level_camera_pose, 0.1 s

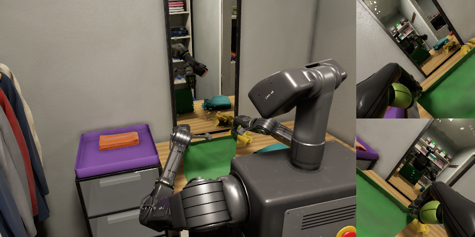R 232 589 1152, -21 86 47, -36 -52 78, 0, tips 15 41 125, 23 52 126, 4 50 126, -12 47 122, -28 49 109. L 1 590 1102, 0 86 51, 0 51 -86, 0, tips 15 -44 123, 22 -53 126, 4 -51 125, -13 -47 122, -27 -49 109. Base. Camera 1580, -2 40 92, 100 6 0
R558647538479586547464448578000t500500500i500500500m500500500r500500500l500500500 L500648526500586551500551414000t500500500i500500500m500500500r500500500l500500500 B500500500

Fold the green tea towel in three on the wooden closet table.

R556655546479586547465449578000t502521492i497488495m500495497 L498655534t505471484i497522490m501508496r500499500l500499500
